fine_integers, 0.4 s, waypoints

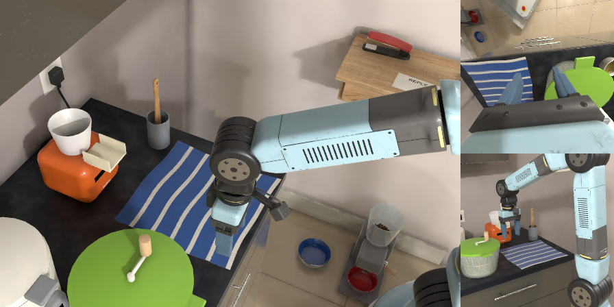R 545 -230 213, 0 0 -100, 66 75 0, 61. Camera 790 291 1024, -28 -64 -72, -93 35 6
54466,-22977,21315,-11010,-29389,-23,6093

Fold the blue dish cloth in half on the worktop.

53602,-24842,18426,-17516,-26073,-34,4992
